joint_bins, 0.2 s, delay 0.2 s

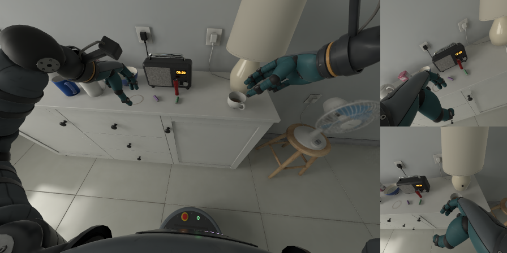R joints 81 62 -44 116 -90 84 -94, 432 -133 262, -2 69 -72, 94 -23 -24, 56, tips 15 10 125, 24 79 126, 6 83 125, -10 40 67, -21 39 60. L joints 67 64 -35 123 67 -93 56, 447 224 207, 12 -16 -98, -99 -13 -10, 56, tips 15 -10 125, 24 -79 126, 6 -83 125, -10 -40 66, -21 -39 60. Torso joints 634. Camera 129 6 467, 61 5 -79, 8 -100 0

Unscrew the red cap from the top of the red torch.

97 143 132 121 168 94 140 97 128 128 128 128 126 128 128 128 128 128 128 128 128 128 128 117 124 128 125 112 143 147 104 128 128 128 128 129 128 128 131 128 128 128 128 128 128 128 128
